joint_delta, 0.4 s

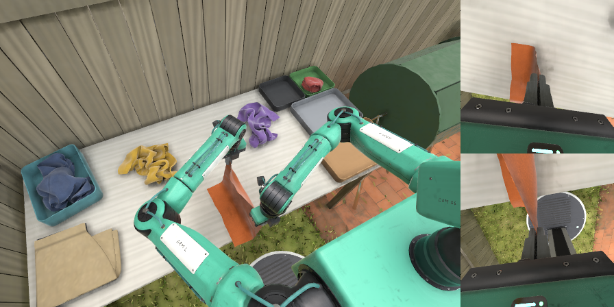R joints 69 6 -98 118 65 -88 113, 319 87 207, 0 5 -100, 0 -100 -5, 2. L joints 62 24 -74 92 63 -98 62, 592 89 207, 0 6 -100, 0 -100 -6, 2. Torso joints 806. Base. Camera 144 320 1067, 47 -25 -85, -44 -90 2

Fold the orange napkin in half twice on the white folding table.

R479566462530448547481498 L486441475443467516511499 B500500500
